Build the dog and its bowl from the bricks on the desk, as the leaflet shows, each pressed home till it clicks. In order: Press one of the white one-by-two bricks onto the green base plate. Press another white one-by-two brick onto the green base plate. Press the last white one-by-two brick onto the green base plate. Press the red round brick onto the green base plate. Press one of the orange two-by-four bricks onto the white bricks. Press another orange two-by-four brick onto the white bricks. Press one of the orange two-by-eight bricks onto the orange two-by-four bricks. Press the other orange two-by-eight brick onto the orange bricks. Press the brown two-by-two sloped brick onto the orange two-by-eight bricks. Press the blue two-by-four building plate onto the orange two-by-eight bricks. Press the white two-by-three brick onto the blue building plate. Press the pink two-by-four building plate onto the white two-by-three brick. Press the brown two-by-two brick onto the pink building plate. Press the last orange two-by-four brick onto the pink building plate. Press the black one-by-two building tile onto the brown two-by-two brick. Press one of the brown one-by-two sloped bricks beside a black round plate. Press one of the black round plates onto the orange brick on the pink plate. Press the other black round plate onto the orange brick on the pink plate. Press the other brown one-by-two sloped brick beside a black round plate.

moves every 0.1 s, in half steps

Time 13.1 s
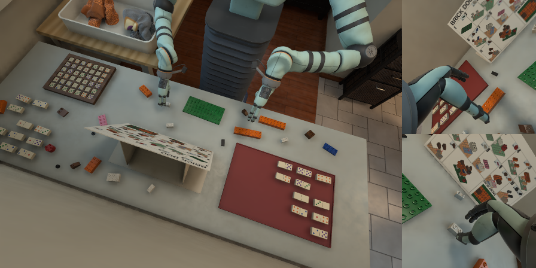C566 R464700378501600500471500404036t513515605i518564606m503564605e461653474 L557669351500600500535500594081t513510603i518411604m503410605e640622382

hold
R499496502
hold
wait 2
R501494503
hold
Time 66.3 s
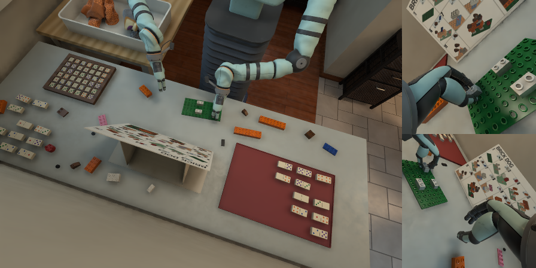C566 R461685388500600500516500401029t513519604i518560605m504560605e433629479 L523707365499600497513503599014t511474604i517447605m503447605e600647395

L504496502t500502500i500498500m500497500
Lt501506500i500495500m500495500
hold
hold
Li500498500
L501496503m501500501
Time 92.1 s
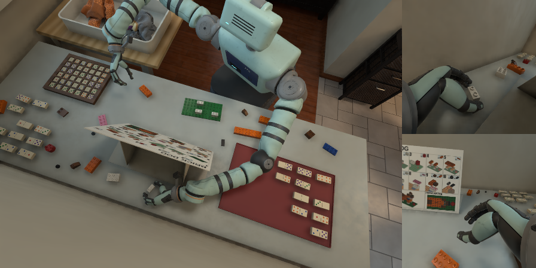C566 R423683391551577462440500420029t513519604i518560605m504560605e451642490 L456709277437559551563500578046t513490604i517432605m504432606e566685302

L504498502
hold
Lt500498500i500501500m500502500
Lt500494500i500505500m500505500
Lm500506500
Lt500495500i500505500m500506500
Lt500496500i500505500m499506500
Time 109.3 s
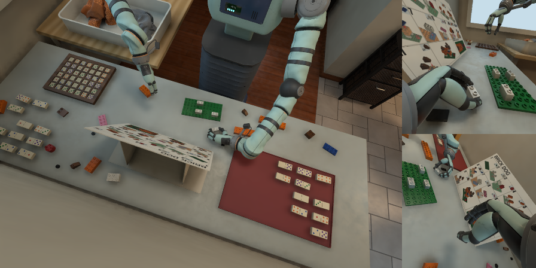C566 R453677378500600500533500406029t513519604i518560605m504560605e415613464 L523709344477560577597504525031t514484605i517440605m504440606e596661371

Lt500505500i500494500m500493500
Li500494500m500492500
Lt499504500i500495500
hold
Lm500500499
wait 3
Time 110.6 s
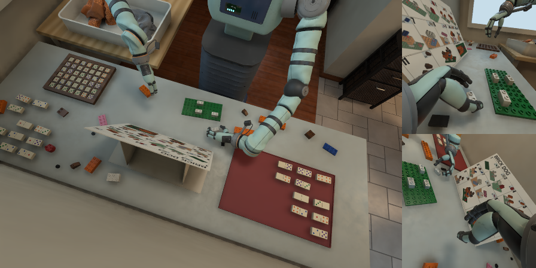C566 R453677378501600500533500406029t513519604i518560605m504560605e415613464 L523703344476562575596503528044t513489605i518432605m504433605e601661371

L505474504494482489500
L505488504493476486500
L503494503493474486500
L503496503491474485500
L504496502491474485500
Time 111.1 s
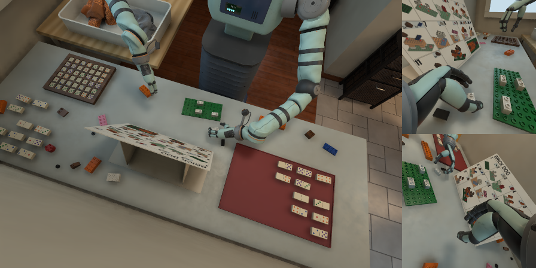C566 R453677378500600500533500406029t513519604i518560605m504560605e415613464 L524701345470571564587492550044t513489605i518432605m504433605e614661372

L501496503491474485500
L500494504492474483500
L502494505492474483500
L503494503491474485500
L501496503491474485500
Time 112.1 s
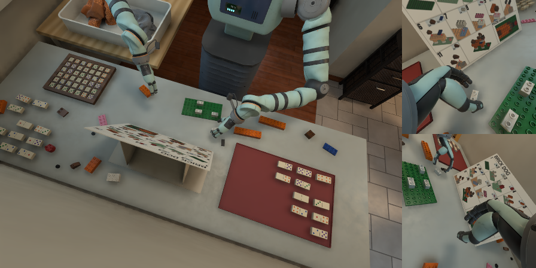C566 R453677378500600500533500406029t513519604i518560605m504560605e415613464 L523701345469589535547482586044t513489605i518432605m504433605e620658371

L500496504492472483500
L500496504490472482500
L498496504490474482500
L498496504492474483500
L500496504491474485500
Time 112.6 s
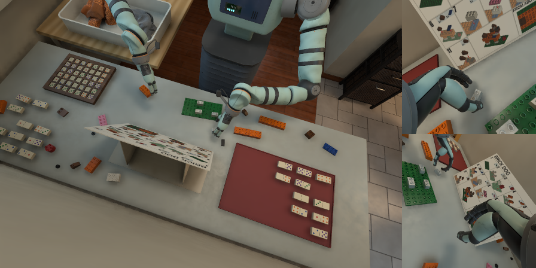C566 R453677378500600500533500406029t513519604i518560605m504560605e415613464 L523701345476595522523484596044t513489605i518432605m504433605e613660371

L501496503491474485500
L501496503492474483500
L498496504490474482500
L498498504490474482500
L498498504492474483500e450508508
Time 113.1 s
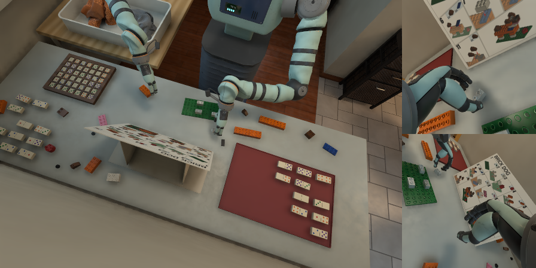C566 R453677378500600500533500406029t513519604i518560605m504560605e415613464 L523701345488599508494491599044t513489605i518432605m504433605e603663373

L498496504492474483500
L500496504492476483500
L501496503491478485500
L501496503494484489500
L501498503496490494500
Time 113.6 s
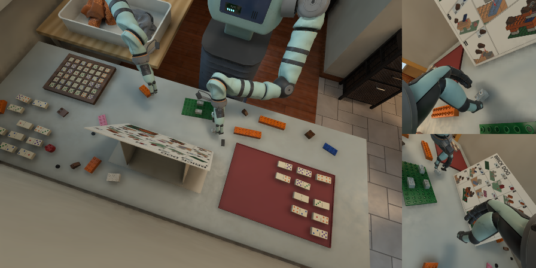C566 R453677378500600500533500406029t513519604i518560605m504560605e415613464 L523700345499600500475499597044t513489605i518432605m504433605e591666377

L501498503499494497500
hold
hold
hold
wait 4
L504504500t500498500i500502500m500502500
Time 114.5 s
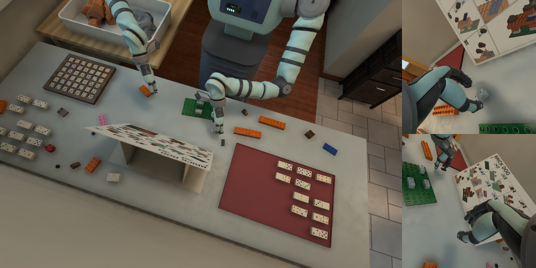C566 R453677378500600500533500406029t513519604i518560605m504560605e415613464 L523700345501600500472500596044t513489605i518432605m504433605e590667378

L504512500t500495500i500505500m500505500
L504524500t500495500
L505534498t500499500i500501500m500501500e507494490
L505530498t500496499i500502500m500501500
L504516500t500498500m500501500
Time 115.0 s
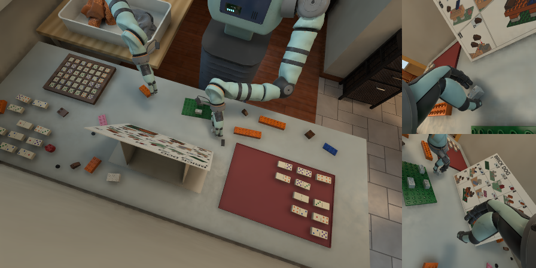C566 R453677378500600500533500406029t513519604i518560605m504560605e415613464 L523708345501600500472500596035t513484604i517437605m504437605e591667377

L504506502t500497500
Lt500492499i500505500m500503500
Lt500499500i500501500m499500500
Lt500502500
Lt500500501i500502500m500502500
Lt500497500i500504500m500504500
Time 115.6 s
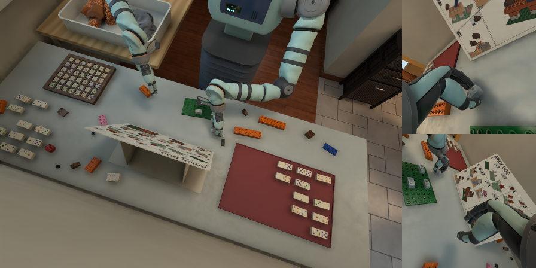C566 R453677378500600500533500406029t513519604i518560605m504560605e415613464 L524709345501600500472500596028t513481605i517441605m503439605e592667377

Lt500495500m500504500
Lt500495500i500504500m500504500
Lt500496500i500504500m500504500
Lt500496500i500504500m500504500
Lt500496500i500504500m500504500
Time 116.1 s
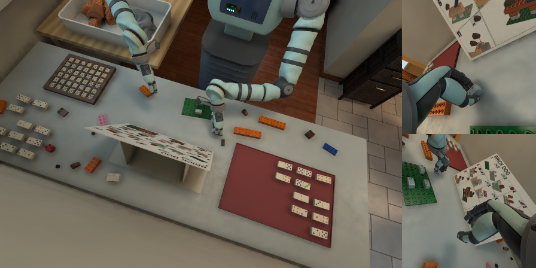C566 R453677378500600500533500406029t513519604i518560605m504560605e415613464 L524709345501600500472500596016t513474605i517447605m503446605e592667377

Lt500496500i500504500m500504500
Lt500499500m500504500
Li500501500m501500500
Lt500492498i500504499m500501500
Lt501486495i500507497m500503498
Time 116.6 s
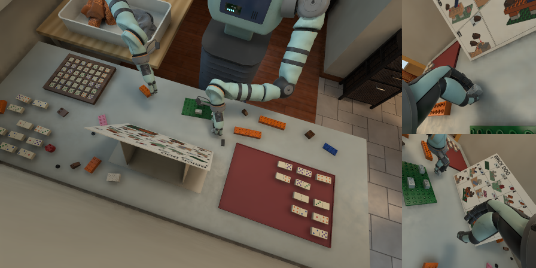C566 R453677378500600500533500406029t513519604i518560605m504560605e415613464 L524709345501600500472500596012t513473605i518449605m503448605e592667377

Lt502482494i500510496m500505498
Lt502484494
Li499511497m500506498
hold
Li499511496
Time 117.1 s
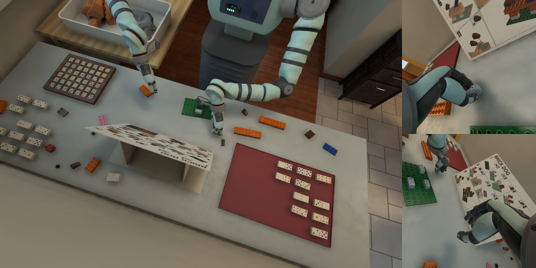C566 R453677378500600500533500406029t513519604i518560605m504560605e415613464 L524709345501600500472500596011t513472604i518449606m503448605e592667377

hold
hold
hold
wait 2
L502484501
L502468501
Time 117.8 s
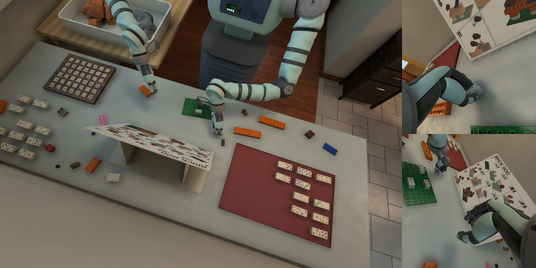C566 R453677378500600500533500406029t513519604i518560605m504560605e415613464 L524708345500600500472500596011t513472604i518449605m503448605e592667377

L502446505
L502434514498504499500e496502505
L505452542497516501500
L505476571498526499500
L507492585496532498500e523522522
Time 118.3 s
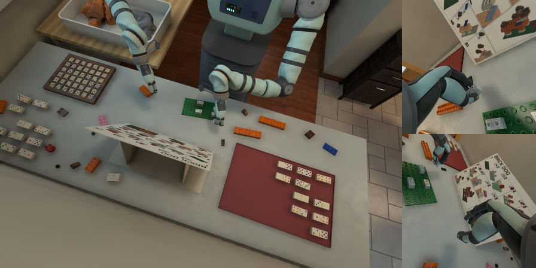C566 R453677378501600500533500406029t513519604i518560605m504560605e415613464 L524696353500600499483501599011t513472604i518449605m503448605e593670381

L508496589496534498500
L508498589498534499500e524514515
L507502587498534499500
L508522565499526497500
L505540542501516498500e515490487
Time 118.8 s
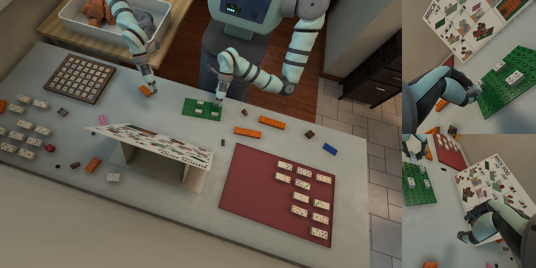C566 R453677378500600500533500406029t513519604i518560605m504560605e415613464 L526698375500600495513505599011t513472604i518449605m503448605e600673384

L502540521
L502530505
L504516502
hold
hold
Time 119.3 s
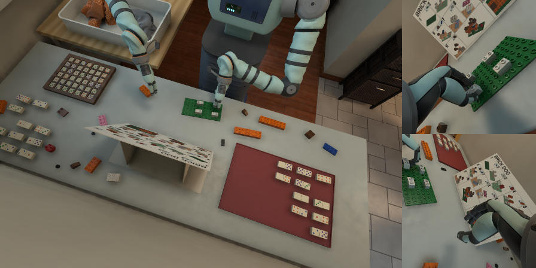C566 R453677378500600500533500406029t513519604i518560605m504560605e415613463 L526705378500600496516504599011t513472604i518449605m503448605e601672382

hold
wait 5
L500498500
L501500498500502500500
L501502498
L501502498
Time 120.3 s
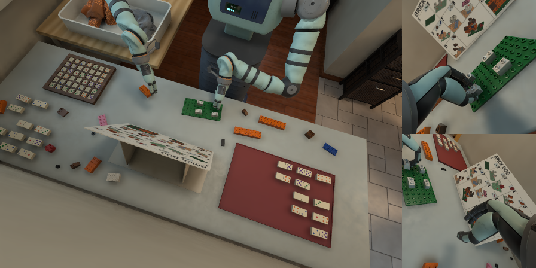C566 R453677378500600500533500406029t513519604i518560605m504560605e415613464 L526706377501600496517504599011t513472604i518449605m503448605e601671382

hold
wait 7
Lt501485495m501506497
hold
hold
hold
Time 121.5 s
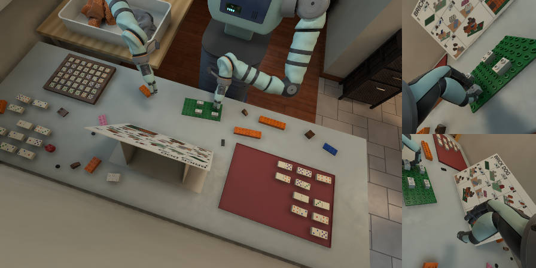C566 R453677378500600500533500406029t513519604i518560605m504560605e415613464 L525706377501600496517504599011t513472604i518449605m504449605e601671382

hold
L504500502
hold
L502500501
L502500501
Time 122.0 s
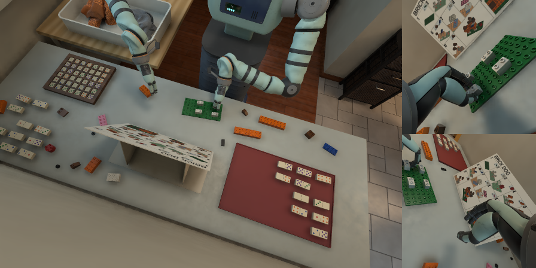C566 R453677378500600500533500406029t513519604i518560605m504560605e415613464 L526707377500600496517504599011t513472604i518449605m504449605e601671382

L502500501
L502502501
hold
L502502501
L502504501
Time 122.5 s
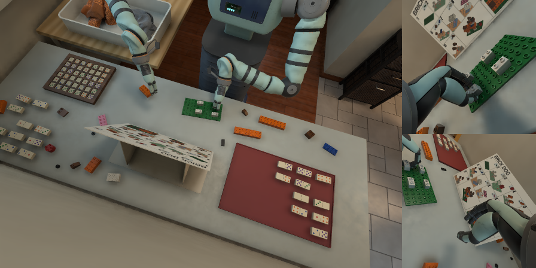C566 R453677378500600500533500406029t513519604i518560605m504560605e415613463 L526707377500600496517504599010t513472604i518449605m504449605e601671381

L502504501
hold
L502504501
hold
L501504503
L501506503
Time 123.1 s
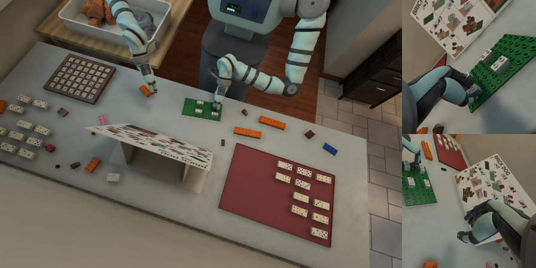C566 R453677378500600500533500406029t513519604i518560605m504560605e415613463 L525708377500600496517504599010t513472604i518449605m504449605e601671381

hold
hold
L502506501
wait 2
Lt503485495
hold
Lt502491497i500506498m500503499
L501500503t500498500i500501500m500501500
L501496503t500501500i500499500m500499500e499496493
Lt500502500i500499500m500499500
Lt500502500i500498500m500498500
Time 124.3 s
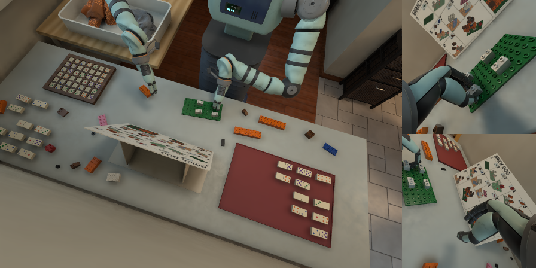C566 R453677378500600500533500406029t513519604i518560605m504560605e415613463 L525707377501600496517504599014t513474604i518448605m504447605e601671381

L502496501t500502500i500497500m500497500
Lt500507500i500494500m500494500
hold
Li500496500
hold
Lm500499500
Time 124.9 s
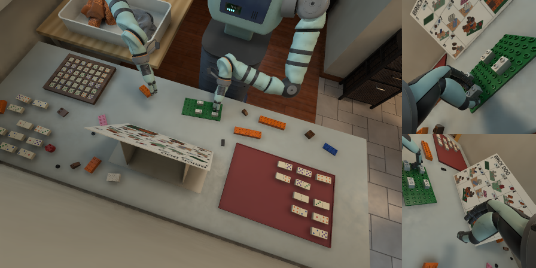C566 R453677378500600500533500406029t513519604i518560605m504560605e415613464 L525707377501600496517504599027t512481604i518441605m504441605e601671381

L503494503
L504482502
L502466501
L502442501
L512430499502502501500e499508513
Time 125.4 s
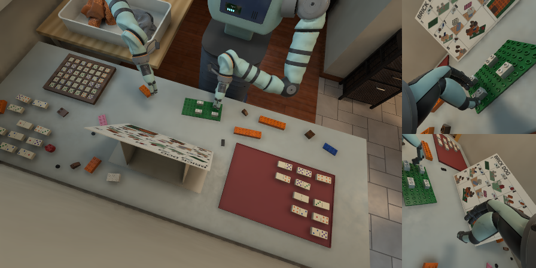C566 R453677378500600500533500406029t513519604i518560605m504560605e415613464 L525700377500600496517504599028t513481604i518441605m504440605e600672383

L530436492508506502500
L550448483514510502500
L567462473518514504500
L576468469522516506500
L580470470524518505500
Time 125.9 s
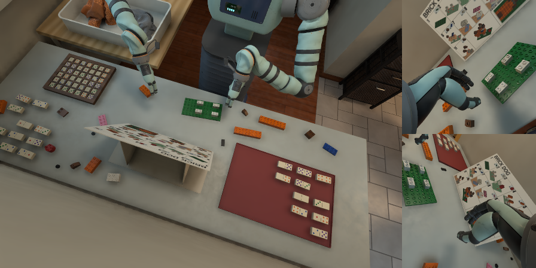C566 R453677378501600500533500406029t513519604i518560605m504560605e415613463 L539687372497599511527491596028t513481604i518441605m504440605e617667379

L580470470524518505500
L580470470524516505500
L581470471524516505500
L580470470524518505500
L580470469524518505500e573454522
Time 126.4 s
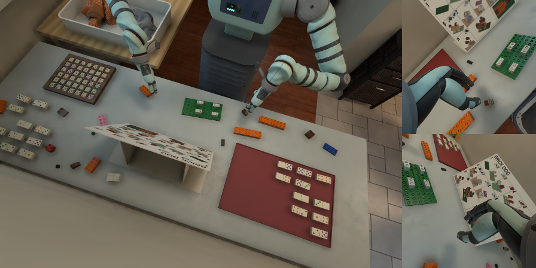C566 R453677378500600500533500406029t513519604i518560605m504560605e415613464 L561679364497594534544471585028t513481604i518441605m504440605e644653380

L580470469523516504500
L580470470523516504500e551460523
L579470472524516505500
L576472473524516505500
L572474473523516504500e523468506
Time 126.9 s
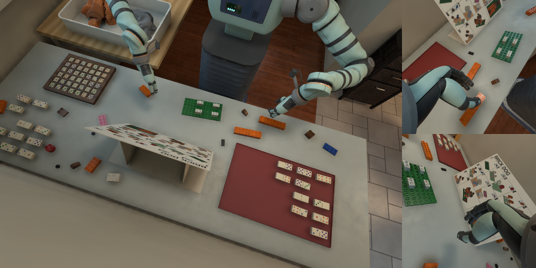C566 R453677378500600500533500406029t513519604i518560605m504560605e415613464 L583671356499584554558456569028t513481604i518441605m504440605e658641386

L562478475518514504500
L542484484513510501500
L523490493509506500500
L510494498
hold
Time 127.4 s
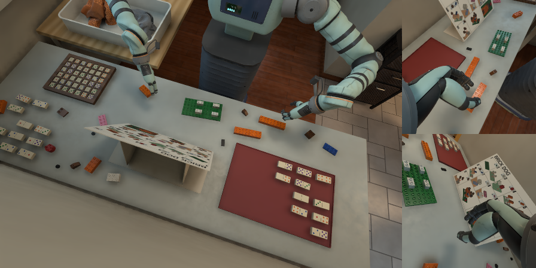C566 R453677378500600500533500406029t513519604i518560605m504560605e415613464 L593668352502577563564450559028t513481604i518441605m504440605e661636386

hold
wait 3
L499500502
hold
hold
hold
